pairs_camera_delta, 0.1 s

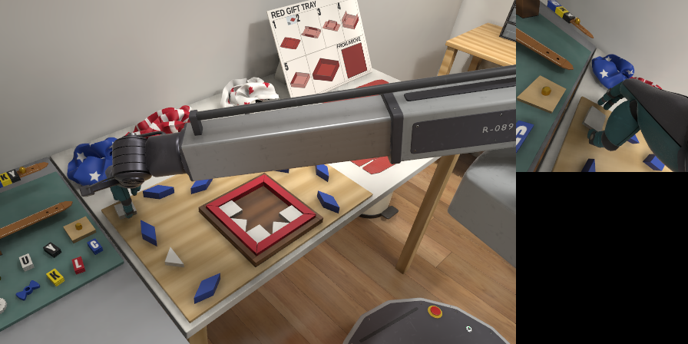R -299 69 924, -5 76 65, -49 -59 64, 50, tips 15 15 122, 23 81 123, 6 80 123, -9 32 78, -18 33 70. Base. Camera 1492, 4 -77 -64

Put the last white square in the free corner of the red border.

position x=-1 y=+7 z=+7 rotation rx=-0.2 ry=-0.1 rz=+0.1 grip=+1 thumb thumb_x=+0 thumb_y=-1 thumb_z=+0 index index_x=+0 index_y=+0 index_z=+0 ring ring_x=+0 ring_y=+0 ring_z=-1 little little_x=+0 little_y=+0 little_z=+1 | base forward=+0 left=+0 turn_left=+0.0
